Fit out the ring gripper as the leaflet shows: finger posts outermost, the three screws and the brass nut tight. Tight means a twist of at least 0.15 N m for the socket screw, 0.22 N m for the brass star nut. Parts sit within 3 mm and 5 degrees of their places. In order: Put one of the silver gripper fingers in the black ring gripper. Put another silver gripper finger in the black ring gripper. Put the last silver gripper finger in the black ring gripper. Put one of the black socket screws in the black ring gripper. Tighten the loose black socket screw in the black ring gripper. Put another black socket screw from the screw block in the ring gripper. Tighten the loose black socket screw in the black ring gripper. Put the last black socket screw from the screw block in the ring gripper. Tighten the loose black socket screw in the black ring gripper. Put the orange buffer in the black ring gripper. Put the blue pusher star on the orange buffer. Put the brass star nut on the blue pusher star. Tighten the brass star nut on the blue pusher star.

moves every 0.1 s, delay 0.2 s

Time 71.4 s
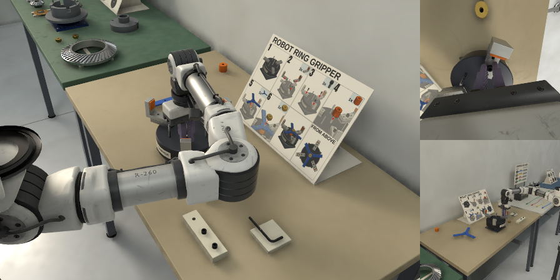C537 R482670475500600500409500458012e508617388

R500500501501563500500e500496499
R500499501501563500500
R500499501501563500500e500497500
R500499501501562501500
R500499500501562501500e500496499
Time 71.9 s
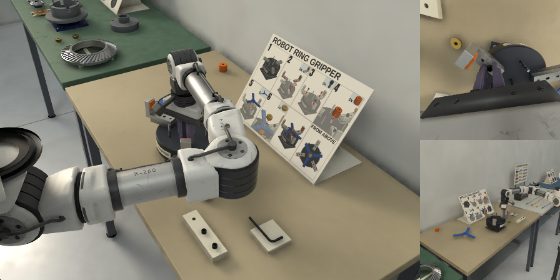C537 R482670475500600499430501572012e508616388

R500499500501563500500
R500499500501563500500
R500499500501562500500e500496499
R500499500501562500500
R500499500501559500514
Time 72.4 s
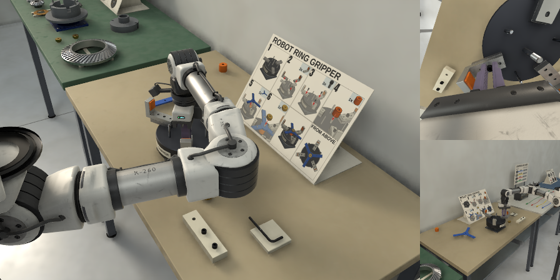C537 R482670475500600500523500597012e508615388

R500499500501538500510e500496499
hold
hold
hold
hold
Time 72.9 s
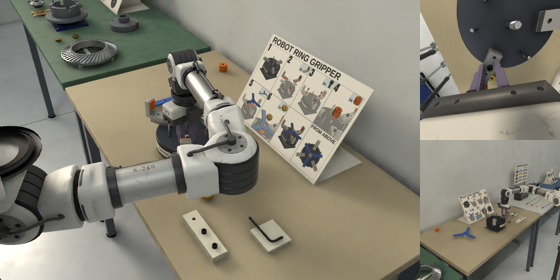C537 R481670475500600500579500562026e508613388

hold
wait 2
R500500500499475500500
R500500500499450500500
R500500501500438500500e500504501
R500500500500438500500
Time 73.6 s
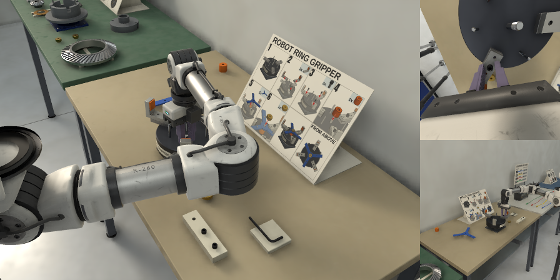C537 R482670475500600500570500571022e508613388

R500500500500438499500e500501500
R500501500500437499500
R500500500499437499500e500500500
R500500500499438500500
R500500500499438500500e500500500
